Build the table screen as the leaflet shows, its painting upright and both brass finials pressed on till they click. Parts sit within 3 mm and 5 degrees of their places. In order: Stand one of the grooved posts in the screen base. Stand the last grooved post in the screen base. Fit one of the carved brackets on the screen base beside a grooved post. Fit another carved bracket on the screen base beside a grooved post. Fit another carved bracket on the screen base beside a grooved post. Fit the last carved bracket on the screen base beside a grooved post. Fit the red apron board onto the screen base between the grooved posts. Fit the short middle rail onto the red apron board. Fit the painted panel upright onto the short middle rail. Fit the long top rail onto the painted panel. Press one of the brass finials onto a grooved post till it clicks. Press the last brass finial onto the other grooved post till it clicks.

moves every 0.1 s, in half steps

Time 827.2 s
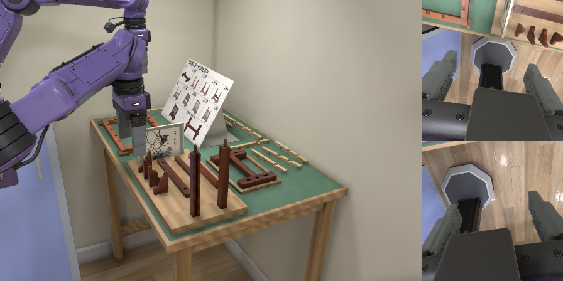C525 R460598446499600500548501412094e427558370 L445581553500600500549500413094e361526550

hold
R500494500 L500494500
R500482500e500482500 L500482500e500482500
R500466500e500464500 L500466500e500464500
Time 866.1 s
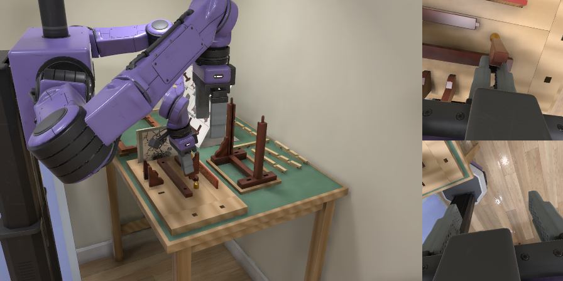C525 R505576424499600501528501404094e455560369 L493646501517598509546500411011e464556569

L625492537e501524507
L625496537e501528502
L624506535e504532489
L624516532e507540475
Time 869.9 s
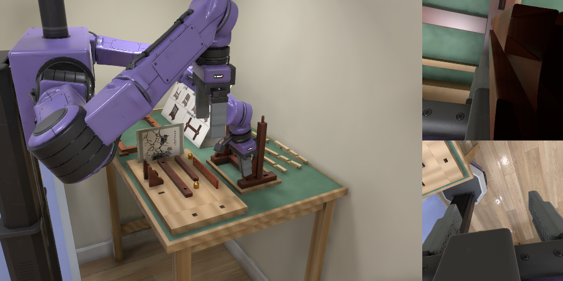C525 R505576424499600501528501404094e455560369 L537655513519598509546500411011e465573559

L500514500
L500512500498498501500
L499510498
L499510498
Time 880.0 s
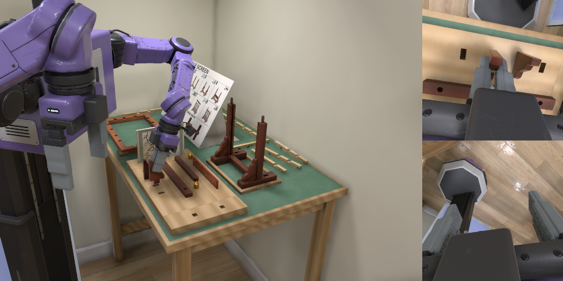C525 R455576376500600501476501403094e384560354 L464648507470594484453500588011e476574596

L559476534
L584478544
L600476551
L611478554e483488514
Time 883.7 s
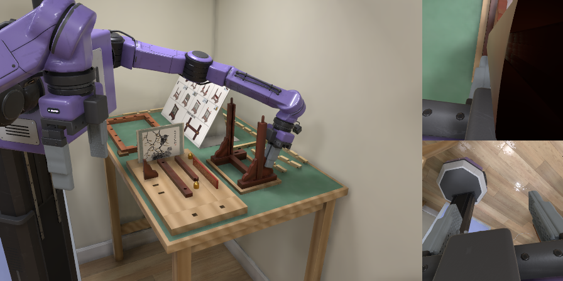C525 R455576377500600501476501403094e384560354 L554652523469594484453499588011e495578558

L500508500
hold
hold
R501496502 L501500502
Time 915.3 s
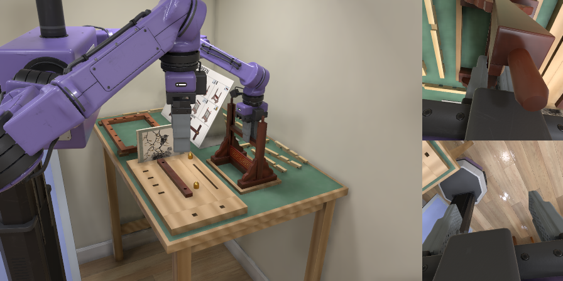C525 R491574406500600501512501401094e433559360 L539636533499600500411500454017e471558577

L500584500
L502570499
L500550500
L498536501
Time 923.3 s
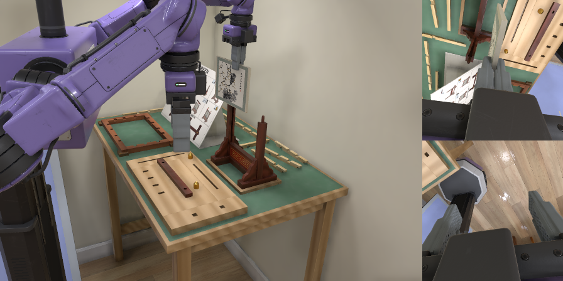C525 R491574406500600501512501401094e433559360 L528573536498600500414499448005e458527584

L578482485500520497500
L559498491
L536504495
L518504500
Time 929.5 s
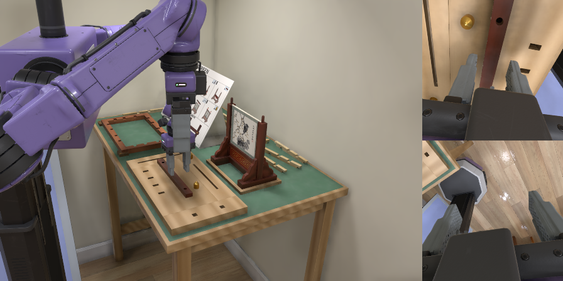C525 R491574406500600501512501401094e433559360 L481651507500600500412500453042e470554579

hold
L500514500
L500528500
L500544500e506532495
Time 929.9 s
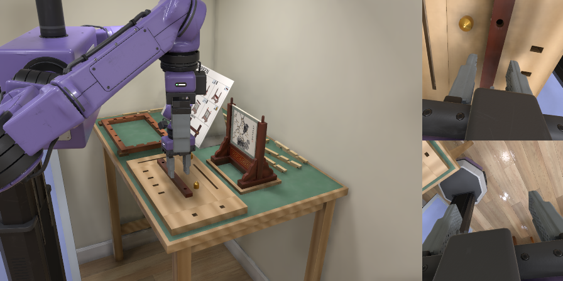C525 R491574406500600501512501401094e433559360 L481654507500600500412500453042e470555578

L499550498e505538496
L499546498e506534492
L499536498
L500518500
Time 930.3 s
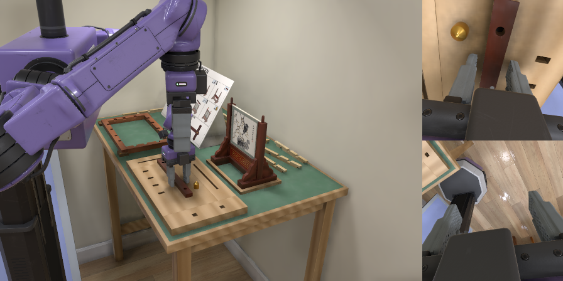C525 R492574406500600501512501401094e433558360 L481661507500600500412500453042e471561577

L500510500
hold
hold
L500500500500500500460
L500500500500500500460
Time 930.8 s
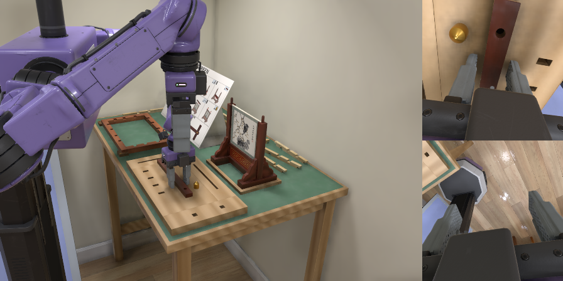C525 R491574406500600501512501401094e433559360 L481663507500600500412500453031e471562577

L498500501500500500470
hold
L500496500
L503482503
L507466505
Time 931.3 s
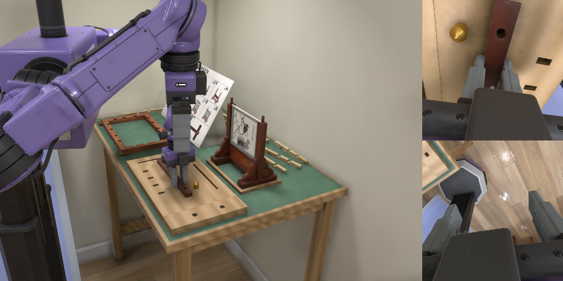C525 R491574406500600501512501401094e433559360 L481662507500600500412500453023e471561577

L522448510
L539436517e487468527
L559424525
L573420532
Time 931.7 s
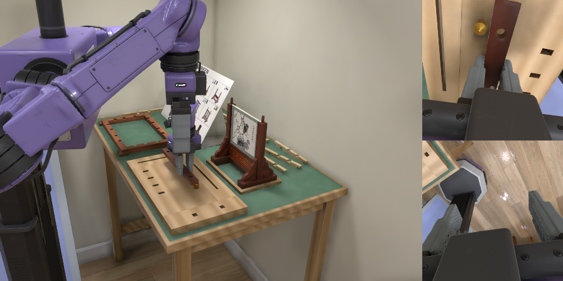C525 R491574406499600501512501401094e433559360 L487651510500600500412500453023e469555581

L581416535
L583416534e486470520
L583416531e489476515
L583418531e492478507
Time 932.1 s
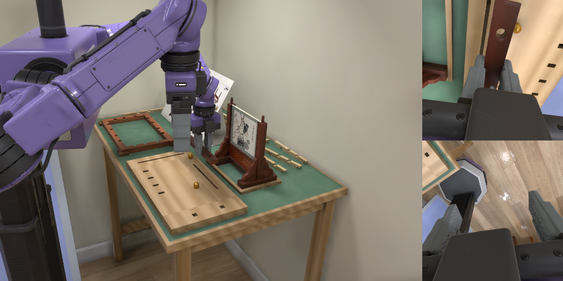C525 R491574406500600501512501401094e433559360 L502636516500600500412500453023e467549585

L583420534e494476500
L584420535e496478495
L583418534e499480490
L580418531e504482483
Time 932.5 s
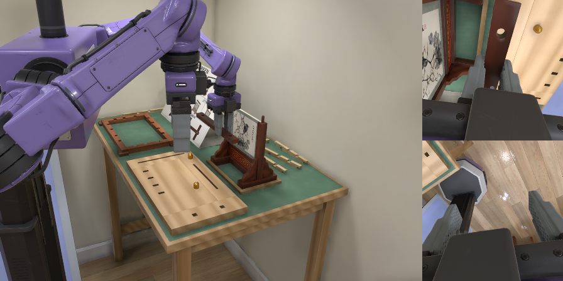C525 R491574406500600501512501401094e433559360 L518621522499600500412499453023e466545584

L580416528e507482475
L582418527e511486467
L579430527
L572446525
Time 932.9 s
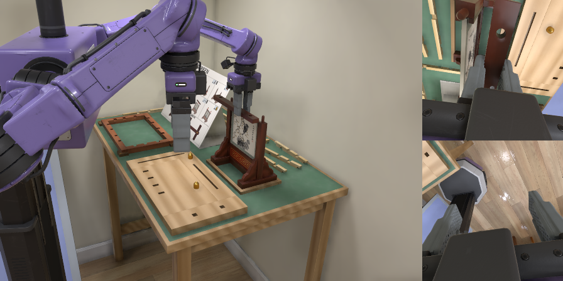C525 R491574406500600501512501401094e433559360 L531608527499600500412499453023e468543579

L557472522
L540492515
L522502510
hold
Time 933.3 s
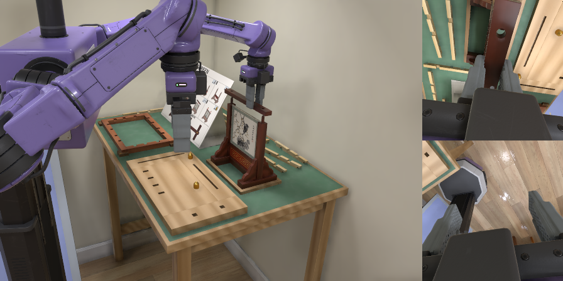C525 R492574406500600501512501401094e433559360 L541603530499600500412499453023e470544574

hold
hold
hold
L499504498
L497508497
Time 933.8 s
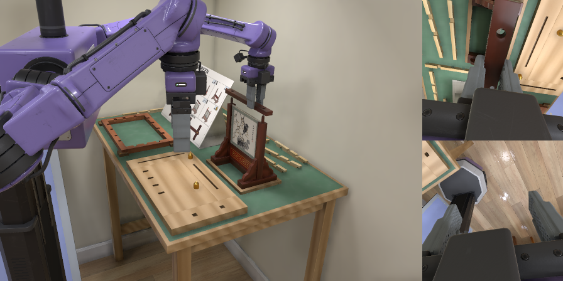C525 R491574406500600501512501401094e433559360 L541603530500600500412500453023e470544574

L497512497
L497512497
L499514498
L500514500
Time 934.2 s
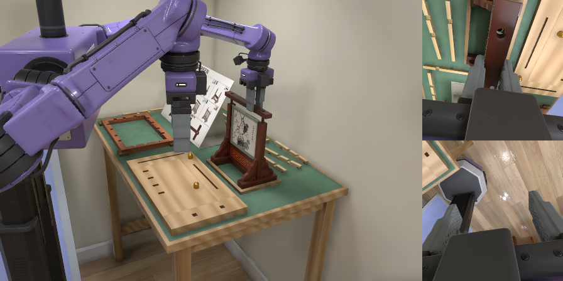C525 R491574406500600501512501401094e433559360 L541605530500600500412500453023e470544574

L500514500
L500512500
L497512500
L498512501
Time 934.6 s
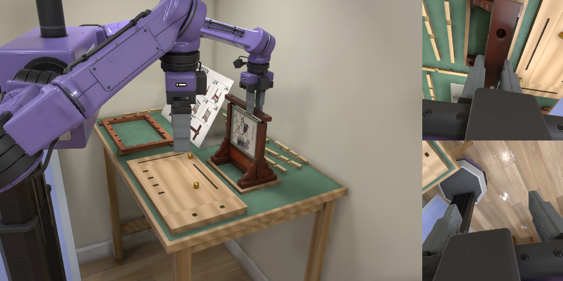C525 R491574406500600501512501401094e433559360 L541608530500600500412500453023e470545574

L498512501
L500512503
L498512501
L500512500e503512503
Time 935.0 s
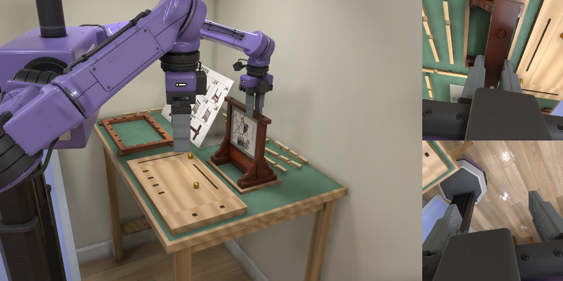C525 R491574406500600501512501401094e433559360 L541610530500600500412500453023e470546574

L499508498
L500504500
hold
hold
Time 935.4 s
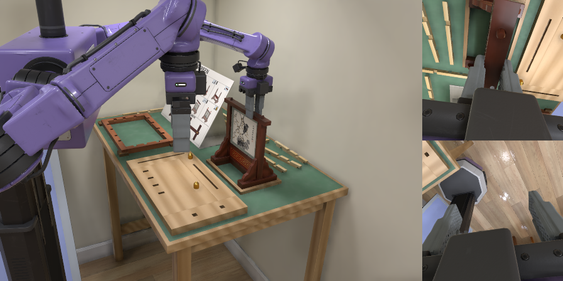C525 R491574406500600501512501401094e433559360 L541611530500600500412500453023e471547574

L500504500500500500515
hold
hold
hold
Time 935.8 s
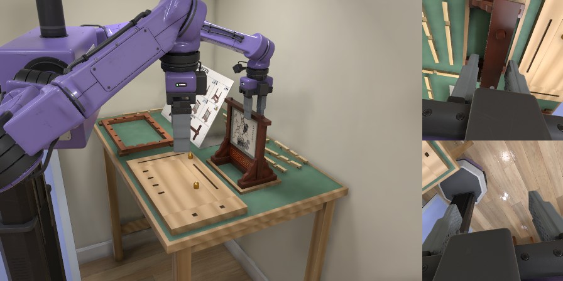C525 R492574406499600501512501401094e433559360 L541612530500600501412500453038e471548574

L498490501
L498474501
L490464498
L476464494500498500500
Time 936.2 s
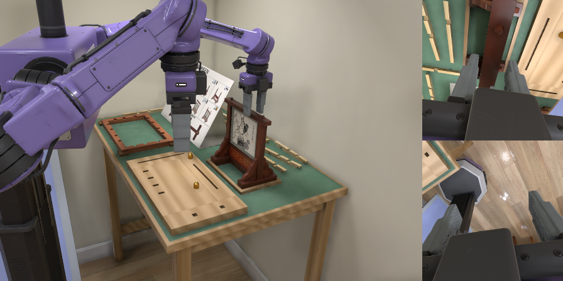C525 R491574406499600501512501401094e433559360 L540607530500600500412500453038e470546574

L457474490500492500500
L434490486498484501500e478474538
L420512482498474501500e476478542
L415532479498466501500e478484538
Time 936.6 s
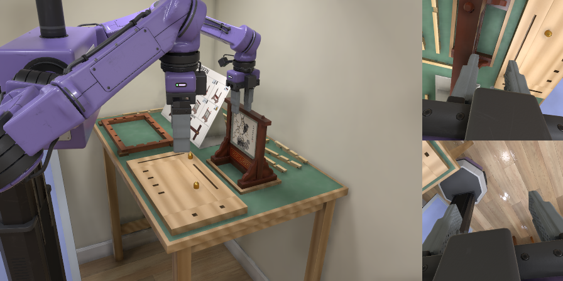C525 R491574406499600501512501401094e433559360 L528607527500600500418500443038e466541581

L418550473501462502500e484488524
L423560467500458503500e492492512
L429568461500458503500e498498501
L436572457498458501500e505502490
